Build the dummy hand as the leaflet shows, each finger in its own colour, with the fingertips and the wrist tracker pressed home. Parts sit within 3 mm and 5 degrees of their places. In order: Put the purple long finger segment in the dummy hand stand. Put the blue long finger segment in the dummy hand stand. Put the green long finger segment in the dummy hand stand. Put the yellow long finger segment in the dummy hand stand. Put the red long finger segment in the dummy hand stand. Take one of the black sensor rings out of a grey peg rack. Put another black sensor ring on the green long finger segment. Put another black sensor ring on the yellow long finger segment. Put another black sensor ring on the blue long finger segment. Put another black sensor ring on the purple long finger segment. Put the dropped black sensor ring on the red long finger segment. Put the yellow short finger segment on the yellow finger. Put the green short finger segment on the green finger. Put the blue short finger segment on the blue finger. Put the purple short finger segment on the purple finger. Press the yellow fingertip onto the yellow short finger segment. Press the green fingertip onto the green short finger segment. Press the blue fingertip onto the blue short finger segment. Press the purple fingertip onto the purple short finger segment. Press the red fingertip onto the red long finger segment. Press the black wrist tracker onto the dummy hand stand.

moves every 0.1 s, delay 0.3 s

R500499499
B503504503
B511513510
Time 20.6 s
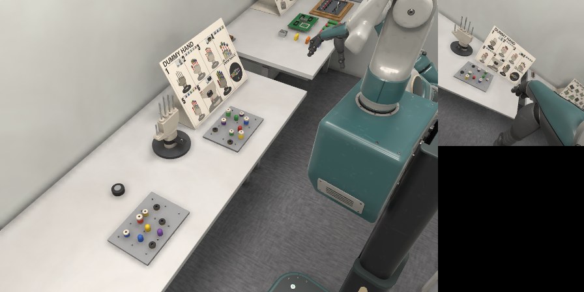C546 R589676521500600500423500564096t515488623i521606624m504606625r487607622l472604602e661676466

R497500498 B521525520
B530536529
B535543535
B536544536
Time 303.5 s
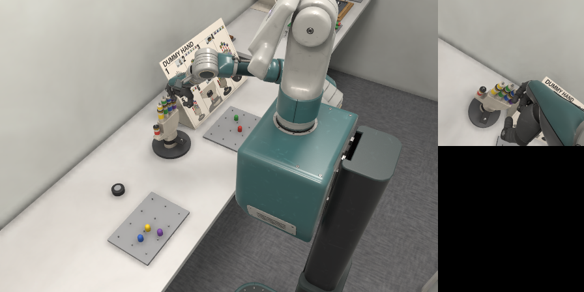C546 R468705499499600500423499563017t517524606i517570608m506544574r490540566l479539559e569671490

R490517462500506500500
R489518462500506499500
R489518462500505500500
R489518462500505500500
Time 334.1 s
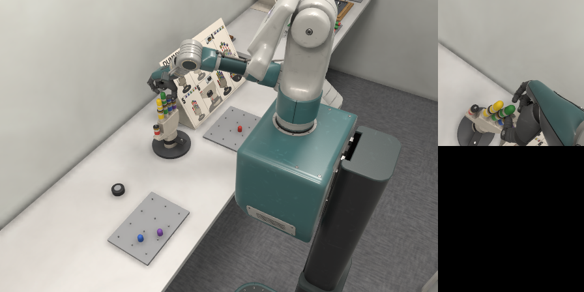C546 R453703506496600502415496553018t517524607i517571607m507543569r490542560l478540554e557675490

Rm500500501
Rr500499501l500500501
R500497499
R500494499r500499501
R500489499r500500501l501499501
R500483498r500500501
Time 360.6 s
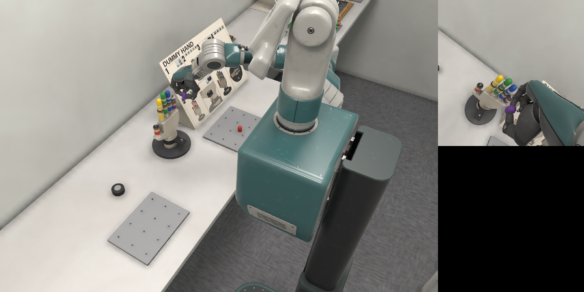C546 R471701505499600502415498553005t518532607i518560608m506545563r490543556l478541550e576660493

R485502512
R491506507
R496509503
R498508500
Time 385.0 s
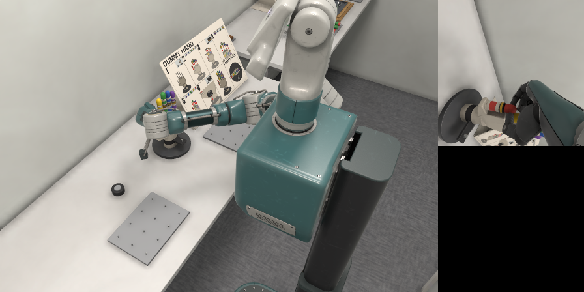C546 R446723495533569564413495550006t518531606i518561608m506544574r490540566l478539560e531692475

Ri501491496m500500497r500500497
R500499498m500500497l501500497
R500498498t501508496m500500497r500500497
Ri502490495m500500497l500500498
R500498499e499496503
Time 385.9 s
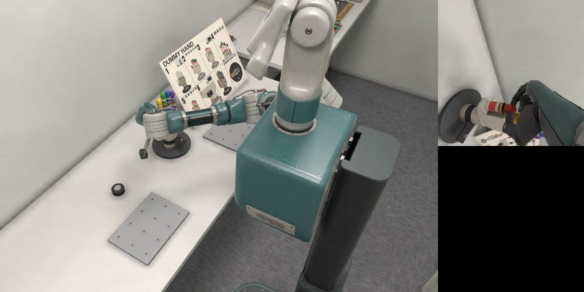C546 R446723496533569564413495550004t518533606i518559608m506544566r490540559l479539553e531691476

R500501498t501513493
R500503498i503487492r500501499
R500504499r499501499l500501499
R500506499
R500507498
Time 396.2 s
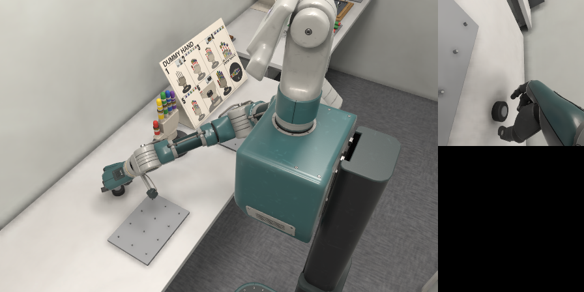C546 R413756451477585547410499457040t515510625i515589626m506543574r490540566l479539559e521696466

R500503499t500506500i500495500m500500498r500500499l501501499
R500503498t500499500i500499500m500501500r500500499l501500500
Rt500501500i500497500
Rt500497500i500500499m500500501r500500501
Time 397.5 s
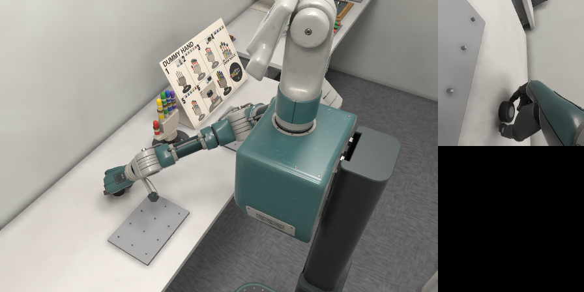C546 R413760451477585547410499457031t515514625i515578626m507543575r490541566l479539560e521697464

Rt500501499i500497499
Rt500506499i500493499m500500498r500500498l500500499
Rt500510498i501489498m500500497r500500497l500500497
Rt500511498m500500497
Rt500512498i501489498m500500497r500500497l501500497
Rt501512498m500500497r500500497l501501497
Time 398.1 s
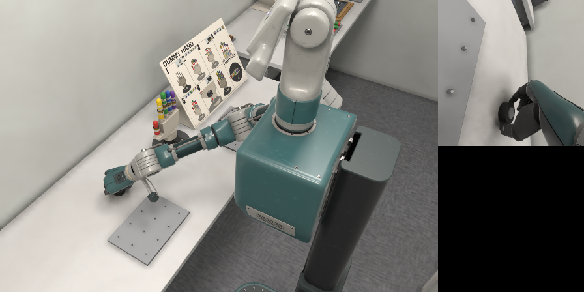C546 R413760451477585547410499457025t515517624i515572625m507543574r490541566l479539560e521697464

Ri501488497m500500497
R500498499t501512498m500500497r500500497l500500498
R500495499m500500497l500500498
R501491499m500500497r500501497l500500498
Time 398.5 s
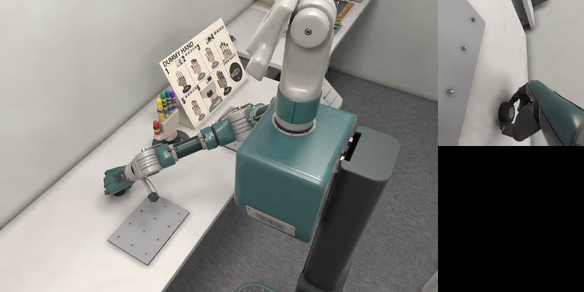C546 R413760451477585547410499457024t515518624i515572626m507544571r490540563l479539556e521697464

R501487499
R501482499i502488498m500500497r500501498l500501498
R503479501
R510478504500498500500m500501498r499501498
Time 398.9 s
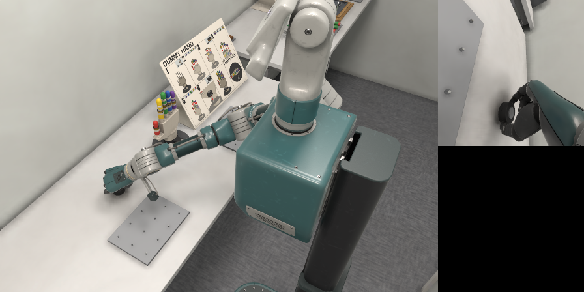C546 R413758451477585547410499457024t515518624i514571625m507544566r490540559l479540553e521697465

R517479506500496500500
R524483509500495500500
R529489510500495500500r500501499l500501500
R532492511500495500500
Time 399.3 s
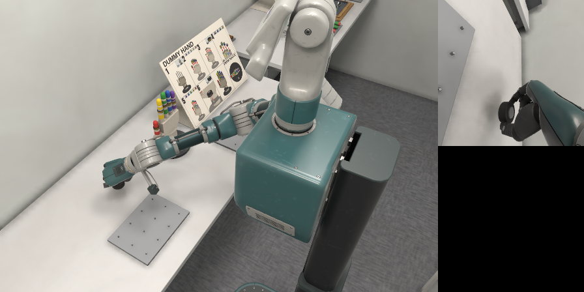C546 R415750452476585547410499456024t515518624i515572625m507544563r490541557l479541551e523694469

R532492512500494499500
R532491512500494499500
R531491512500495500500e529479520
R532492512500495500500
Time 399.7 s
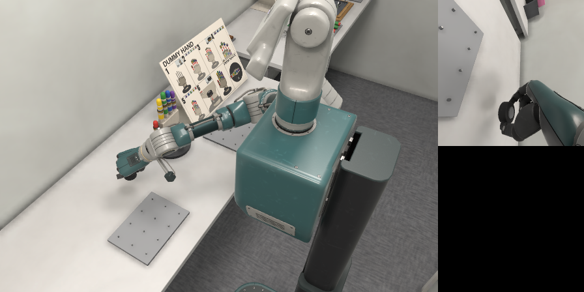C546 R425745456473585545413499451024t515518624i515571625m507545563r490542556l478541551e535690478

R532492513500494500500
R531493513500494500500
R529494515500494500500
R527495519500493499500
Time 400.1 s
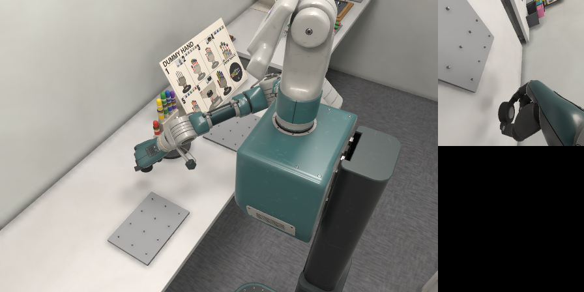C546 R440741462469585543418499443024t515518624i515571625m507545563r490543556l478542551e548681487

R525495523500492499500
R523497526500492500500
R520499526500492500500
R515499524499493500500e504468509
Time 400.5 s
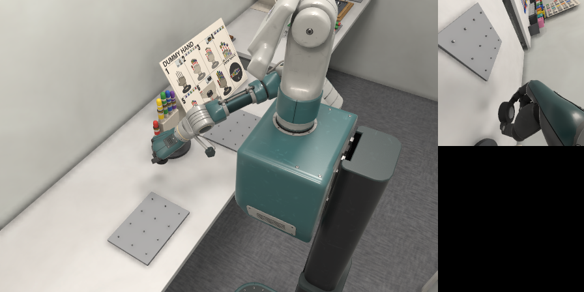C546 R452738469465585539424499435024t515518624i515571625m507545563r490543556l478542551e560671492

R511499521499495500500
R510500519500496500500
R512500519500495500500
R513498521500493500500
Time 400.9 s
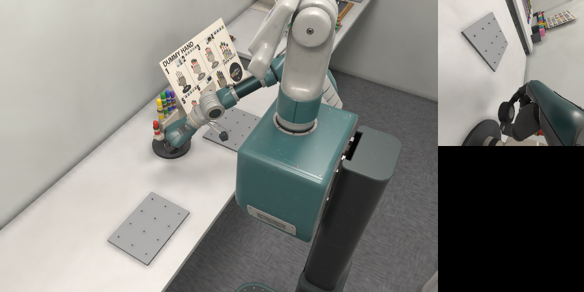C546 R460738480461585535432499427024t515518624i515571625m507545563r490543556l478542551e565657497

R511499521500493500500
R508502519499494500500
R504504516500496500500
R500506511
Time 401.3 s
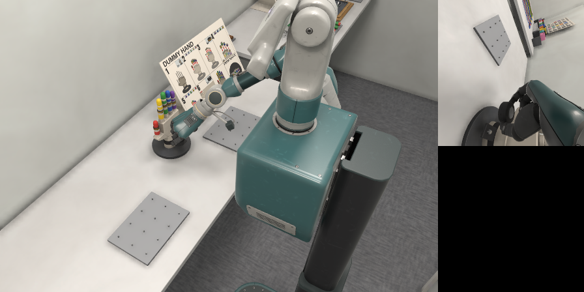C546 R465738490458585532438498422024t515518624i515571625m507545563r490543556l478542551e568653497

R498506507500499500500
R498505504
R499504502
R499504502
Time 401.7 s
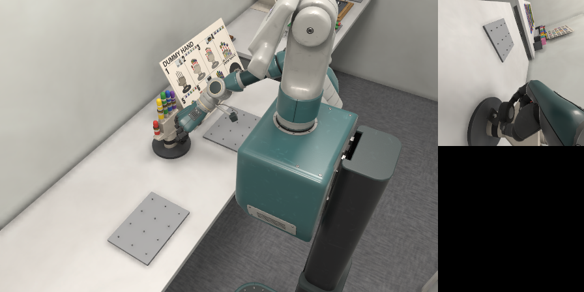C546 R467739497456585529443498418024t515518624i515571625m507545563r490543556l478542551e569656496

R499503501
R499502501
R499502500
hold
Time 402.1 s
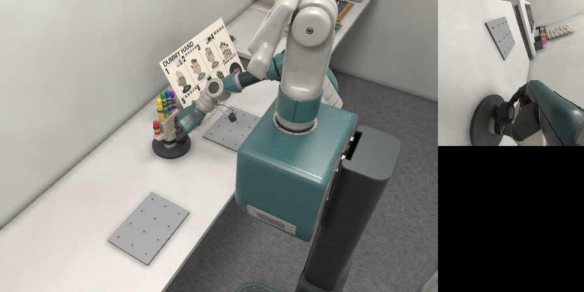C546 R466742499456586528443498418024t515518624i515571625m507545563r490543556l478542551e568658496

hold
hold
R500500498
R500501498501500500500
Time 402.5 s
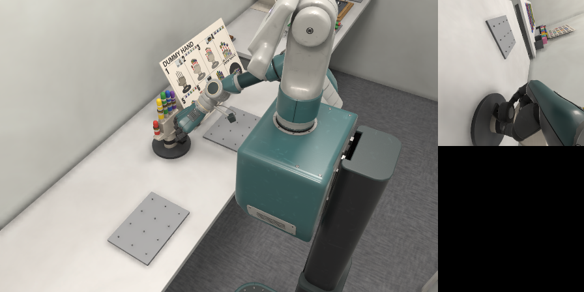C546 R466743500456585528443498418024t515518624i515571625m507545563r490543556l478542551e567659496

R500502498
R500502498501500501500
R500502498t500512498
R501502498501500500500
R500501498
R500501498
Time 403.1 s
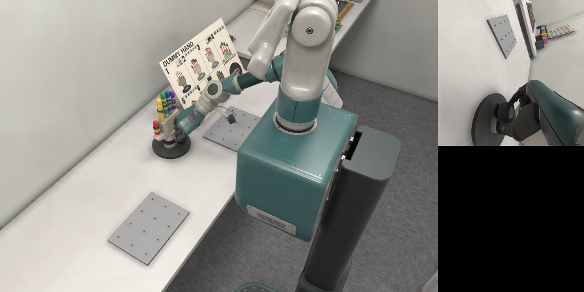C546 R465744500456585529443498418024t515518624i515571625m507545563r490543556l478542551e567660495

R500501499
R500501499
R500501498
hold
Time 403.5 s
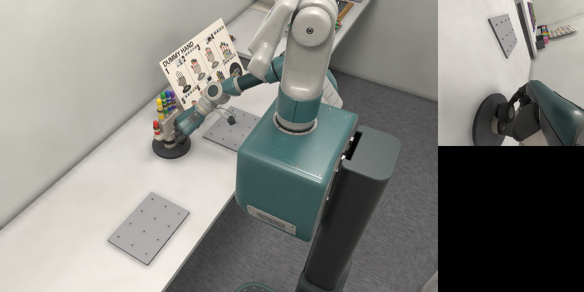C546 R465745500456585529443499418024t515518624i515571625m507545563r490543556l478542551e567660495

R500500498
R500500499
R500500499
hold
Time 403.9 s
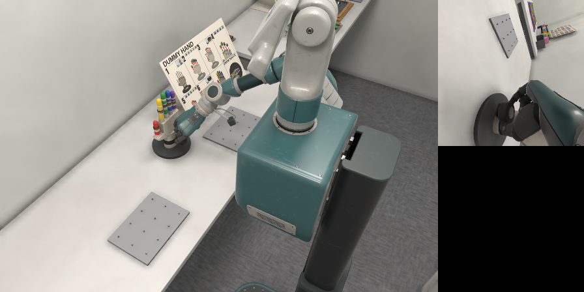C546 R465746500456585529443499418024t515518624i515571625m507545563r490543556l478542551e567661495

hold
R501500498t501515498i502485497
Rt501522496i503478494
Rt501524495i503477493
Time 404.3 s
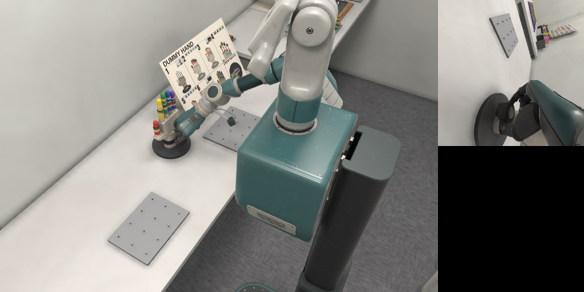C546 R465746500456585529443499418024t515518624i515571625m507545563r490543556l478542551e566661495

R500500498t502525494i503476493
R501501498
R501502499
R500502499
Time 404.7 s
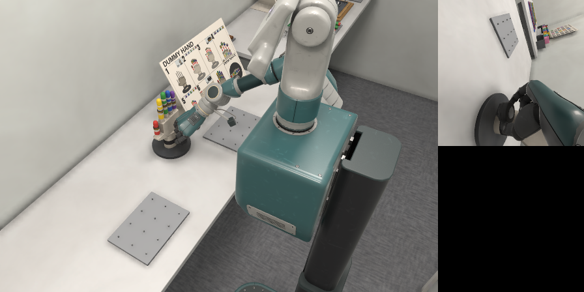C546 R466747500456585529443499418023t514519624i515571625m507545563r490543556l478542551e566661495

R500502498
R501503498
R501504499
R501505498
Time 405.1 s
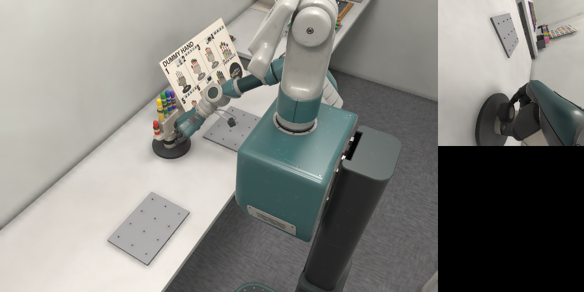C546 R466747500456585529443499418023t514519624i514571625m507545563r490543556l478542551e566662495

R500505498
hold
hold
R501506499
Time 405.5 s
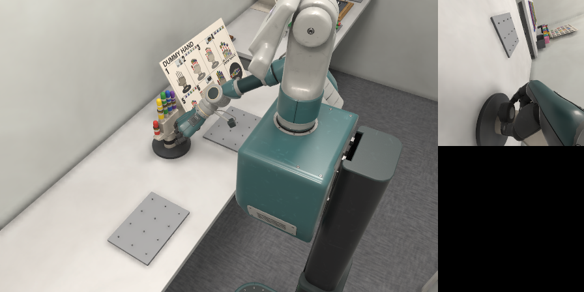C546 R466748500455584530443499418023t513519624i514571625m507545563r490543556l478542551e566662495

R501507498
R501508498
R501509498
R501510499
hold
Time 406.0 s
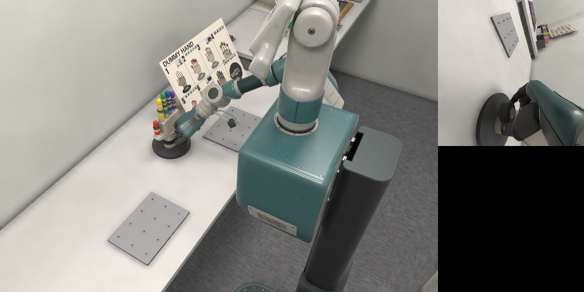C546 R465748500455584530443498418023t513519624i514571625m507545563r490543556l478542551e566663495

hold
hold
hold
R501507499
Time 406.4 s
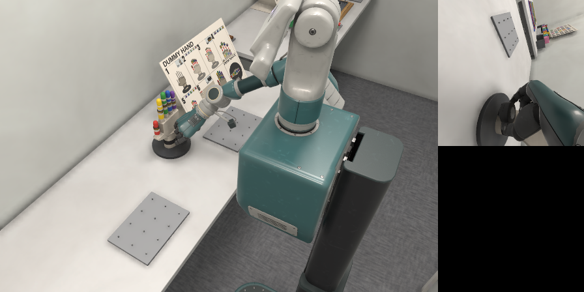C546 R466748500455584530443498418023t512519624i514571625m507545563r490543556l478542551e566663494

R501505499
R500503498
R501501498
R501500498
R501500498
R501499498
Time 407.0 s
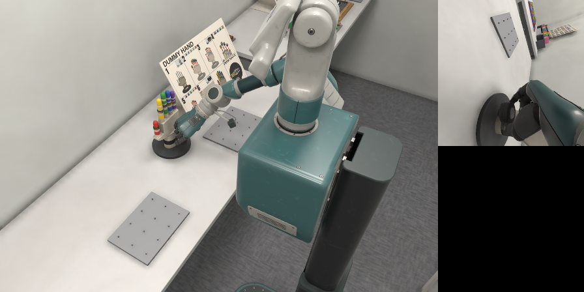C546 R466748500455584529443498418023t513519624i514571625m507545563r490543556l478542551e566663495

R501498498
hold
hold
hold
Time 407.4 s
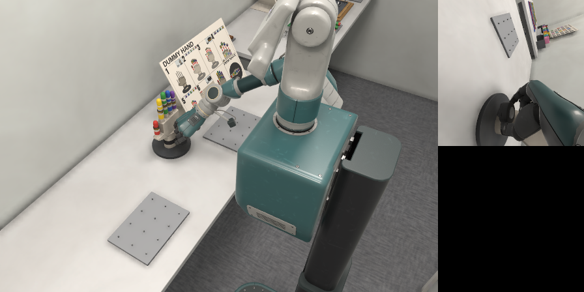C546 R466747500456585529443499418023t513519624i514571625m507545563r490543556l478542551e566662495

R501498498
R500497498
R500496498
hold
Rt501525494
hold
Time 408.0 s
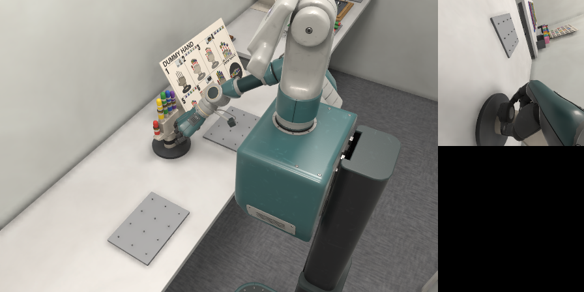C546 R466747500456585529443499418023t514519624i514571625m507545563r490543556l478542551e567662495

hold
R501498499t500513498i502488498
R500499499t501500500i500499500
R500499498t500499500i500501500
Rt500498500i500501500
Rt500499500i500502500
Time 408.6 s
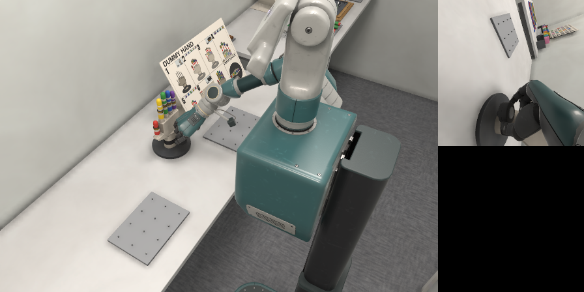C546 R466747500456585529443499418024t513519624i514571626m507545563r490543556l478542551e567662495

Rt500498500i500502500
Rt501493500i500509500m500499504r500500503l500499503
Rt501489500i500513500m500499506r500499504
Ri501513500m500500507r500498507l501498506
Rm500500506l500499503
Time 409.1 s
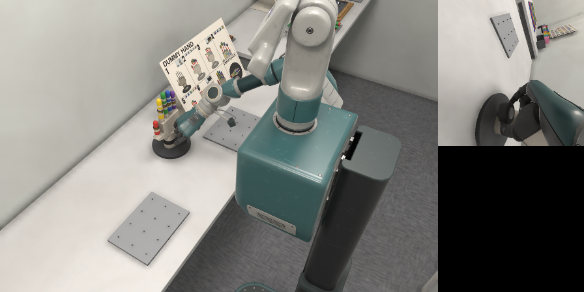C546 R466747500456585529443499418029t513515625i514574626m507544563r490543556l478542551e567662495

Rm500500505r500501503l500500503
Rr500500502l500500502
Rm500500502r500500502
R501497498r500499503
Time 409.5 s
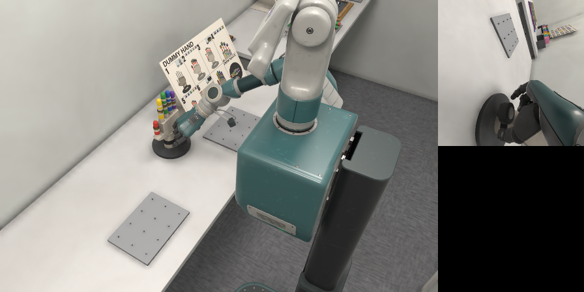C546 R466747500456585529443499418046t514505625i515588626m507544571r490541563l478540556e566662495

R503495496r500500501l500500501
R505491495r500499501
R508488493
R510483492l501499501
R511479490500501500500
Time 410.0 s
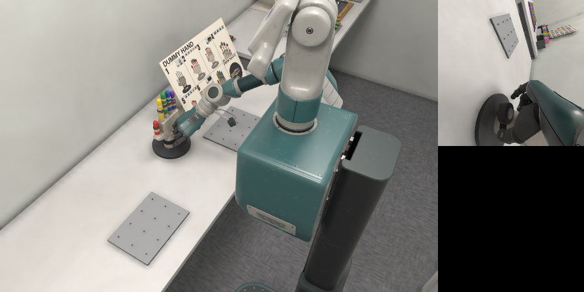C546 R466746500456585529443499418046t515505625i515589626m507543574r490541566l478540558e567661495

R512473487501503501500
R512470485502505501500
R509472487503506502500
R506476489504507502500
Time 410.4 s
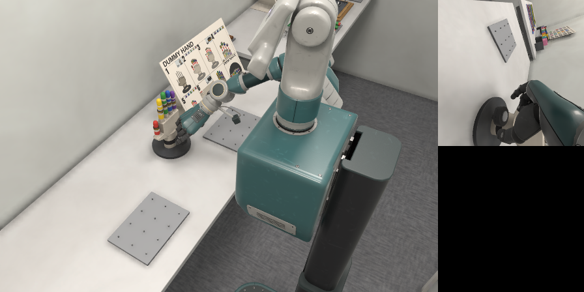C546 R469741497456585530443499418046t515505625i515589626m507543574r490540566l479539559e572656495

R504478490503508502500
R503478489503508503500
R503480489503508503500
R503481490503508503500
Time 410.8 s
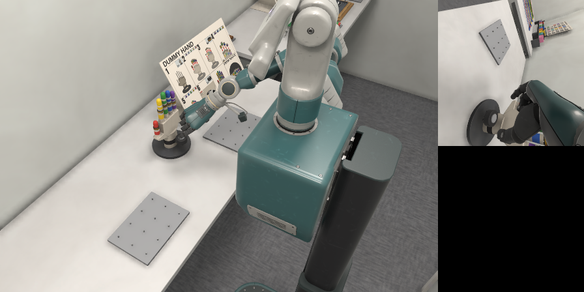C546 R474728492457582537436501423046t515505625i515589626m507543574r490540566l479539560e580647495

R503480491504508503500
R503474489505510503500
R502468487506513504500
R502467486506514505500
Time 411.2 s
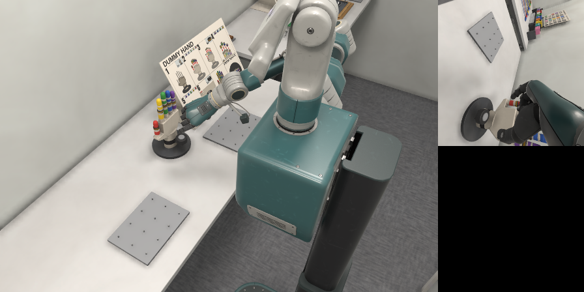C546 R475721490458579544428501430046t515505625i515589626m507543574r490540566l479539560e585644494

R502468487506513505500
R502472489505512504500
R501477490504510504500
R501482491504507503500
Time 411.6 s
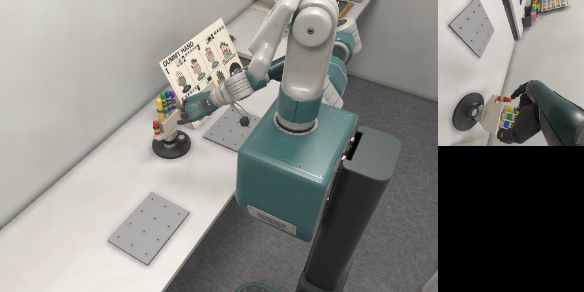C546 R477707485463572558417501445046t515505625i515589626m507543574r490540566l479539560e588642493

R501486493503506502500
R501490495502504501500
R501493497502503500500
R501496498501501500500
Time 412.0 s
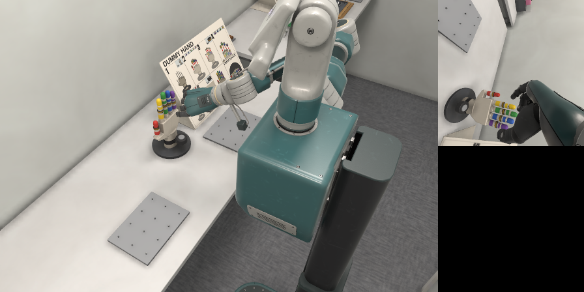C546 R478697482468566568409500458046t515505625i515589626m507543574r490540566l479539560e587642493

R500499498
hold
hold
hold
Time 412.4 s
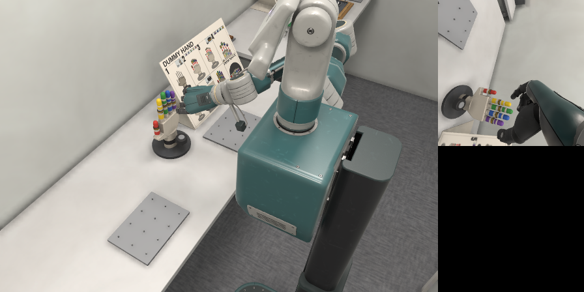C546 R478694481470565570408499462046t515505625i515589626m507543574r490540566l479539560e585643493

hold
hold
hold
hold
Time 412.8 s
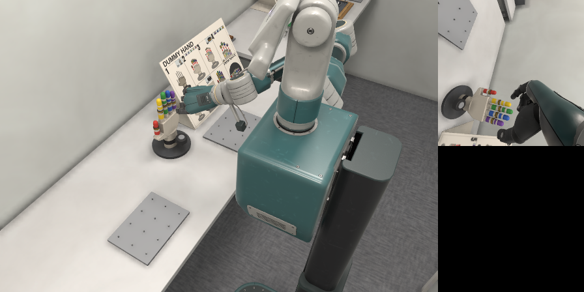C546 R478694481470565570408499462046t515505625i515589626m507543574r490540566l479539560e585643493

hold
hold
hold
